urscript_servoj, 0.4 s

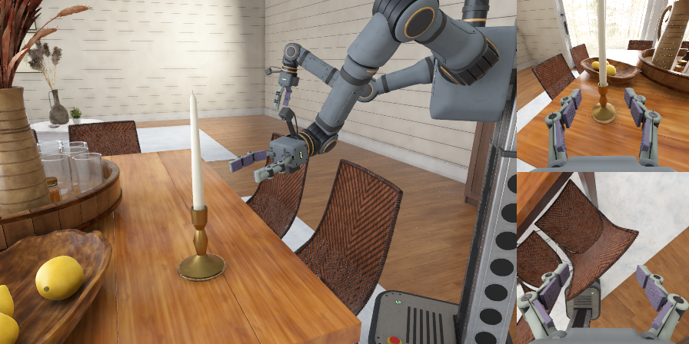R joints 63 0 57 0 -107 0, 697 -216 218, 23 0 -97, 0 -100 0, 106. L joints -48 123 114 17 -86 147, 484 580 189, 46 87 -18, 88 -47 0, 75. Torso joints 658. Camera 179 1232 409, 38 -88 -30, -92 -39 0
servoj([1.1053, 0.0002, 1.0011, -0.0010, -1.8748, 0.0006]) # right
rq_move(0) # right
servoj([-0.8384, 2.1504, 1.9813, 0.2913, -1.5073, 2.5573]) # left
rq_move(75) # left
set_torso([0.658])

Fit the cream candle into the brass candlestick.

servoj([1.1043, 0.0001, 1.0029, -0.0002, -1.8749, 0.0008]) # right
servoj([-0.8346, 2.1590, 2.0131, 0.2995, -1.5424, 2.5652]) # left
